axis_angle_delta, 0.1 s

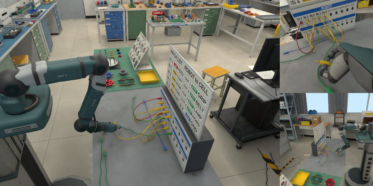R 454 93 54, 47 63 -62, 76 -64 -8, 2, tips 18 34 106, 18 57 108, 7 45 63. Base. Camera 333 -722 889, 27 77 -58, 95 -32 1

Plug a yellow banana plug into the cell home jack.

position: 0.0 0.0 0.1; rotation: 0.76 -0.40 -0.52 0.3; gripper: 0.0; thumb: 0.0 0.5 -0.2; index: 0.1 -0.6 -0.3; middle: 0.0 0.0 0.0
base: 0.0 0.0 0.0
